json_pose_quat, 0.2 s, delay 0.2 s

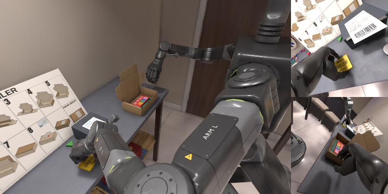R 472 -194 899, 0 14 -99, 2 99 14, 29, tips 15 25 124, 21 69 125, 4 69 125, -13 70 122, -27 72 109. L 470 400 817, 0 0 -100, -99 -17 0, 33, tips 15 -14 124, 15 -77 125, 6 -45 63, -10 -42 56, -22 -42 51. Base. Camera 97 631 1364, 40 -74 -55, -88 -48 1
{"right": {"position": [0.472, -0.194, 0.899], "rotation": [0.001, 0.010, 0.998, 0.069], "gripper": 0.029, "thumb": [0.015, 0.025, 0.124], "index": [0.021, 0.069, 0.125], "middle": [0.004, 0.069, 0.125], "ring": [-0.013, 0.070, 0.122], "little": [-0.027, 0.072, 0.109]}, "left": {"position": [0.470, 0.400, 0.817], "rotation": [0.003, 0.764, -0.645, 0.000], "gripper": 0.033, "thumb": [0.015, -0.014, 0.124], "index": [0.015, -0.077, 0.125], "middle": [0.006, -0.045, 0.063], "ring": [-0.010, -0.042, 0.056], "little": [-0.022, -0.042, 0.051]}, "base": [0.000, 0.000, 0.000]}

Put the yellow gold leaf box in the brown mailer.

{"right": {"position": [0.471, -0.194, 0.899]}, "left": {"position": [0.465, 0.400, 0.840], "gripper": 0.018, "thumb": [0.016, -0.031, 0.121], "index": [0.016, -0.059, 0.122], "ring": [-0.010, -0.043, 0.056], "little": [-0.021, -0.042, 0.051]}}
